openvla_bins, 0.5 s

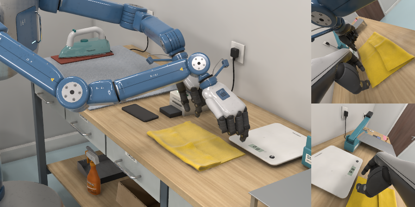R 282 105 1789, 21 84 49, 55 32 -77, 22, tips 21 36 177, 21 97 178, 9 62 106, -14 57 94, -30 55 85. L 141 25 1969, 11 89 45, -56 -32 77, 23, tips 21 -36 176, 22 -98 178, 9 -62 105, -14 -57 94, -30 -55 85. Camera 861, 2 -92 -39

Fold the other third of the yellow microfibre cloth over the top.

130 153 136 128 128 128 42 128 128 128 128 128 128 128 128 128 128 128 128 128 128 128 130 152 140 128 128 128 42 128 128 128 128 128 128 128 128 128 128 128 128 128 128 128
